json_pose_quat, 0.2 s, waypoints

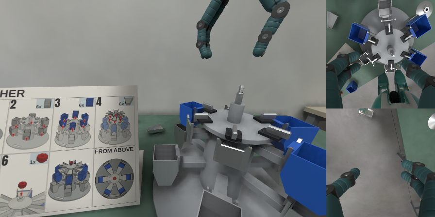R 298 -408 389, -1 0 -100, 97 26 -1, 76, tips 0 -47 145, 12 46 147, -12 46 146. L 478 62 349, 1 0 -100, -16 -99 0, 76, tips 0 47 145, 12 -46 147, -12 -46 146. Base. Head 30 21. Camera 188 47 322, 81 47 -36, 50 -87 0
{"right": {"position": [0.298, -0.408, 0.389], "rotation": [0.003, -0.610, -0.792, 0.004], "gripper": 0.076, "thumb": [0.000, -0.047, 0.145], "index": [0.012, 0.046, 0.147], "middle": [-0.012, 0.046, 0.146]}, "left": {"position": [0.478, 0.062, 0.349], "rotation": [0.001, -0.997, 0.081, -0.004], "gripper": 0.076, "thumb": [0.000, 0.047, 0.145], "index": [0.012, -0.046, 0.147], "middle": [-0.012, -0.046, 0.146]}, "base": [0.000, 0.000, 0.000], "head": [0.525, 0.367]}

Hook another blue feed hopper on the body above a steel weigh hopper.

{"right": {"position": [0.298, -0.409, 0.388], "rotation": [0.003, -0.610, -0.792, 0.003]}, "left": {"position": [0.479, 0.061, 0.349], "rotation": [0.002, -0.997, 0.081, -0.004], "thumb": [0.000, 0.048, 0.145]}, "base": [0.001, -0.030, 0.105]}
